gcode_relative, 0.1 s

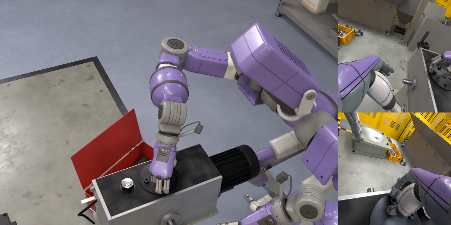R 611 -5 641, -1 -1 -100, 65 76 -1, 20, tips 15 29 125, 24 65 125, 6 63 125, -10 43 56. L 488 177 676, 7 -74 -66, -91 -32 27, 96, tips 15 12 123, 21 -106 124, 4 -106 125, -13 -107 122. Camera 959 648 1690, -33 -62 -71, -90 43 4

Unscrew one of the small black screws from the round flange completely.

T1 G91 G1 X0.0 Y0.1 Z0.0 A0.0 B0.2 C-10.7 S21.7
T2 G91 G1 X0.0 Y0.1 Z0.0
